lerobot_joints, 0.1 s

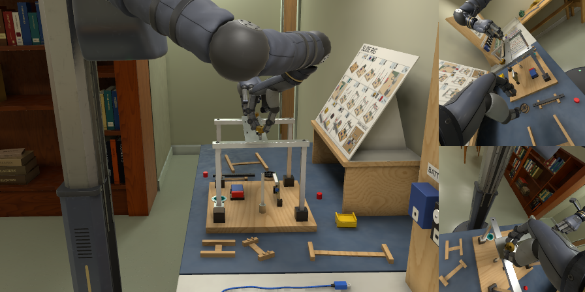R joints 58 41 -75 102 106 -84 -77, 363 -117 1093, -12 -4 -99, -70 71 6, 17, tips 16 30 124, 25 61 125, 7 63 125, -10 43 56, -22 42 51. L joints 81 77 -122 112 132 -31 -88, 358 261 1042, 2 -14 -99, -14 98 -14, 33, tips 15 -23 124, 23 -70 125, 6 -71 125, -10 -40 66, -22 -39 59. Torso joints 935. Base. Camera 251 -1112 1362, 1 95 -30, 100 -2 -2
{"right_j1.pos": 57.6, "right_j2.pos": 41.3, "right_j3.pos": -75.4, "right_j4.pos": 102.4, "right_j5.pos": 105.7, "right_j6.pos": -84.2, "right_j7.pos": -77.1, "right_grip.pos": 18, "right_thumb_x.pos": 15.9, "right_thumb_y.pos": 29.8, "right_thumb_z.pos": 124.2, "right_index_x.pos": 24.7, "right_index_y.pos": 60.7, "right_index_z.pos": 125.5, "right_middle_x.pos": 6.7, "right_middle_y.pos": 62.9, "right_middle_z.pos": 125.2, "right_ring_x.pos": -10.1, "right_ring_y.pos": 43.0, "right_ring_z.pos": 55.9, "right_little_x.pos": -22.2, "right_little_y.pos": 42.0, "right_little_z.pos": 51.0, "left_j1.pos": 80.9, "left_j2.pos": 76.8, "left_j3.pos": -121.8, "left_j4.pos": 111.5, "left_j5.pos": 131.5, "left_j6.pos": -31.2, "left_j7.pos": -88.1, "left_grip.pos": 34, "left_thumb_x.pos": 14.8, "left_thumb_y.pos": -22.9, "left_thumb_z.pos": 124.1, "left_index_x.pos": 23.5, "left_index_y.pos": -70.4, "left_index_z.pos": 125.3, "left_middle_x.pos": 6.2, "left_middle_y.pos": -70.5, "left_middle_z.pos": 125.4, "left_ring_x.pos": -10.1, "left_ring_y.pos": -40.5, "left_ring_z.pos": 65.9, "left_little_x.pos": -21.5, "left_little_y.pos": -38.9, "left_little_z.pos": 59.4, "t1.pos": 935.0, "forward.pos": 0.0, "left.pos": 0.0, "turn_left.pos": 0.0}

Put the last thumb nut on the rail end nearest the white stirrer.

{"right_j1.pos": 57.4, "right_j2.pos": 41.4, "right_j3.pos": -75.5, "right_j4.pos": 102.4, "right_j5.pos": 105.6, "right_j6.pos": -84.1, "right_j7.pos": -77.2, "right_grip.pos": 2, "right_thumb_x.pos": 16.3, "right_thumb_y.pos": 40.6, "right_thumb_z.pos": 121.3, "right_index_x.pos": 23.2, "right_index_y.pos": 55.9, "right_index_z.pos": 123.8, "right_middle_x.pos": 6.4, "right_middle_y.pos": 57.8, "right_middle_z.pos": 123.2, "right_ring_x.pos": -10.2, "right_ring_y.pos": 43.2, "right_ring_z.pos": 55.7, "right_little_x.pos": -21.9, "right_little_y.pos": 42.0, "right_little_z.pos": 51.1, "left_j1.pos": 80.9, "left_j2.pos": 76.8, "left_j3.pos": -121.8, "left_j4.pos": 111.5, "left_j5.pos": 131.5, "left_j6.pos": -31.2, "left_j7.pos": -88.0, "left_grip.pos": 34, "left_thumb_x.pos": 15.0, "left_thumb_y.pos": -23.5, "left_thumb_z.pos": 124.1, "left_index_x.pos": 23.4, "left_index_y.pos": -69.6, "left_index_z.pos": 125.3, "left_middle_x.pos": 6.2, "left_middle_y.pos": -70.6, "left_middle_z.pos": 125.3, "left_ring_x.pos": -10.1, "left_ring_y.pos": -40.5, "left_ring_z.pos": 66.0, "left_little_x.pos": -21.2, "left_little_y.pos": -39.1, "left_little_z.pos": 58.8, "t1.pos": 935.0, "forward.pos": 0.0, "left.pos": 0.0, "turn_left.pos": 0.0}
